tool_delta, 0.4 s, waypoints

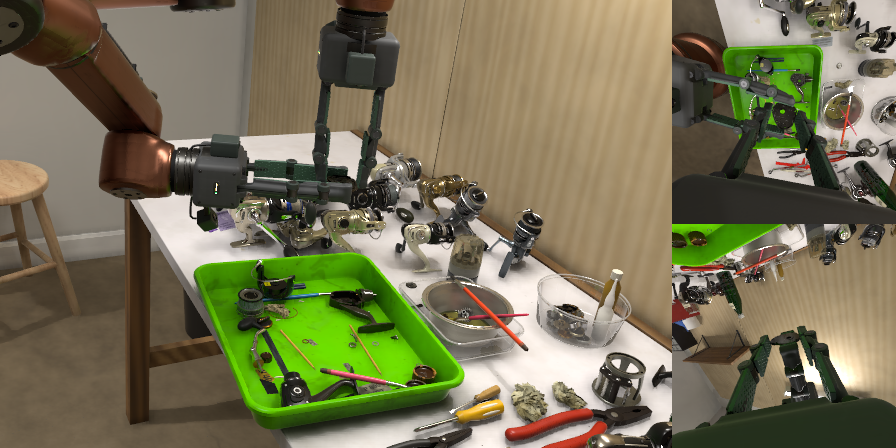R 39 368 916, 100 0 7, -7 0 100, 49. L 50 348 922, 0 100 0, 100 0 8, 42. Camera 591, 5 42 90, 99 -12 0

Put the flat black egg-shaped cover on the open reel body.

R500501500499500500494 L499500499500500501513
